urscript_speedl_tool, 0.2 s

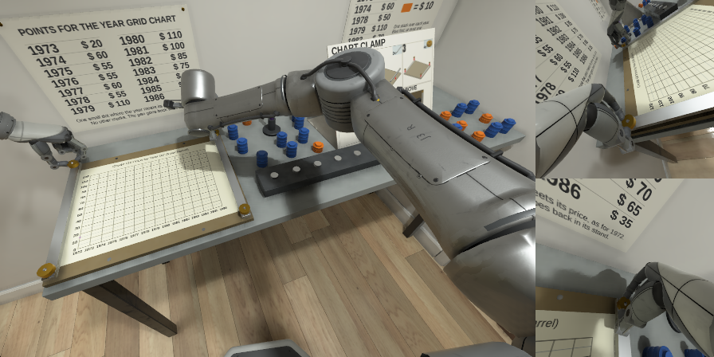R -168 468 623, 0 100 -1, 8 1 100, 10, tips 17 31 122, 19 66 123, 7 49 68, -11 46 60. L -558 467 482, 0 100 0, -78 0 -62, 4, tips 18 -37 121, 18 -67 123, 7 -48 68, -11 -47 60. Base. Camera 1274, 0 74 67, 100 0 0

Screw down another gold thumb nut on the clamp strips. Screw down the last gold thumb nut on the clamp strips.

speedl(in_tool([0.000, 0.000, 0.000, 0.00, 0.00, 0.00]), a=5) # right
rq_move(255) # right
set_thumb([-0.011, -0.112, 0.053]) # right
set_index([-0.018, 0.085, 0.055]) # right
set_middle([0.000, 0.000, 0.000]) # right
set_ring([0.000, 0.000, 0.000]) # right
speedl(in_tool([0.000, 0.000, 0.000, 0.00, 0.00, 0.00]), a=5) # left
rq_move(255) # left
set_thumb([-0.008, 0.080, 0.033]) # left
set_index([-0.022, -0.088, 0.058]) # left
set_middle([0.000, 0.000, 0.000]) # left
set_ring([0.000, 0.000, 0.000]) # left
set_base([0.000, 0.000, 0.00])
